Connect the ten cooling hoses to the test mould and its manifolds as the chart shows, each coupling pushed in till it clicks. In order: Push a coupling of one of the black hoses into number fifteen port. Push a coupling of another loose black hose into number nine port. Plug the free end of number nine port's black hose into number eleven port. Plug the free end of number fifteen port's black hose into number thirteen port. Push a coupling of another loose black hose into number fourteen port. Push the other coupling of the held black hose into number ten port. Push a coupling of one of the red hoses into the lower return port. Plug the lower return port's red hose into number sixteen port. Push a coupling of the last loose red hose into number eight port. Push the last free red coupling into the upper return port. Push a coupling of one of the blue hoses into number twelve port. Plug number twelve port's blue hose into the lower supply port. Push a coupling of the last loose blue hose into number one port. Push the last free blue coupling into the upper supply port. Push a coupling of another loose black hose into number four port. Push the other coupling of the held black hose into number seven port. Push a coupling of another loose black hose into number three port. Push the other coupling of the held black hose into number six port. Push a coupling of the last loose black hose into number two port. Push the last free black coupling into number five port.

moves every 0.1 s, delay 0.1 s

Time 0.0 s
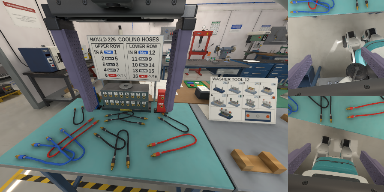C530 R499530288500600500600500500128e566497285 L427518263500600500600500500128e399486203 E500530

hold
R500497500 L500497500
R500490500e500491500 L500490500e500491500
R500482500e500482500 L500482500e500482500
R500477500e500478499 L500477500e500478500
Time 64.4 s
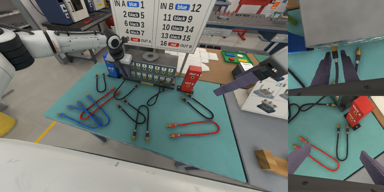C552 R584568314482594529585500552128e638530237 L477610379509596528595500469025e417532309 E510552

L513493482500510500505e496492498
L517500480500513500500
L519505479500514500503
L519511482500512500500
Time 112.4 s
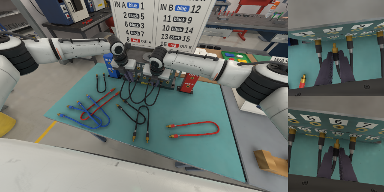C552 R523615362504592538596507472015e579545292 L484616372514596525596493472015e417537310 E510552

hold
hold
L500499501
L500499503499501500500
L501499504
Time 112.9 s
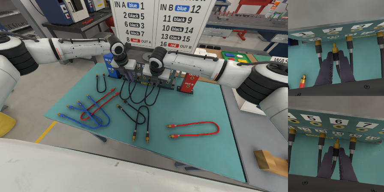C552 R523615362505592538596507472015e579545291 L484616373514596525596493472015e417537310 E510552

L502500504
L502499504
L501499503
hold
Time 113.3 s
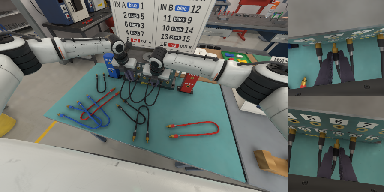C552 R523615362505592538596507472015e579545291 L485616374514596524596493471015e419537311 E510552

L500500502
L501500502
L501500502
L500500502
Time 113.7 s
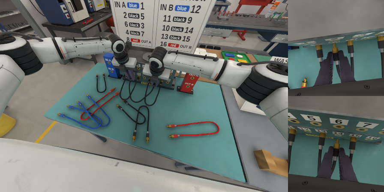C552 R523615362505592538596507472015e579545291 L485616375514596524596493472015e420537311 E510552

L500500502
L501500502
L501499503
L501499503
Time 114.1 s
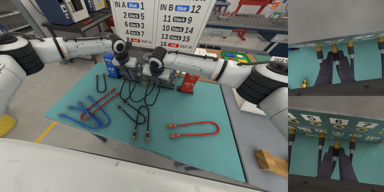C552 R523615362505592538596507472015e579545292 L485616376514596524596493472015e421538311 E510552

L501499503
L501499504
L501499505
L501499505
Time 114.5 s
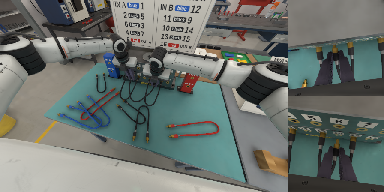C552 R523615362505592538596507472015e579545292 L485616377514596523596493472015e422538311 E510552

L502499505
L502499505
L502500506
L502500507502500499500
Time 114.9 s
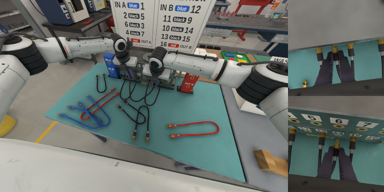C552 R523615362505592538596507472015e579545292 L485616377513596523596493472015e422538312 E510552

L502500507
L502500508
hold
L502500509
